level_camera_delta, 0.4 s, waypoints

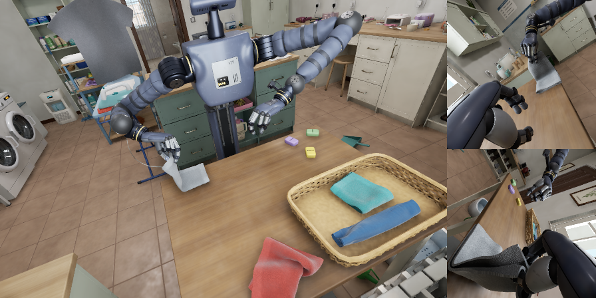R -259 466 603, 30 84 -44, 95 -21 25, 1, tips 16 32 125, 26 47 125, 4 49 125, -10 43 56, -22 42 51. L 63 450 702, -37 91 -21, 78 42 46, 30, tips 15 -25 124, 24 -69 125, 7 -69 125, -10 -40 66, -21 -39 59. Base. Camera 584, -9 59 80, 99 15 0

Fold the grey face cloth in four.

R501499500500500500499t502529488i493488494m501490494r500500500l501499501 L501500499499500500501t500500500i500500500m500501500r500500499l500500500 B500500500
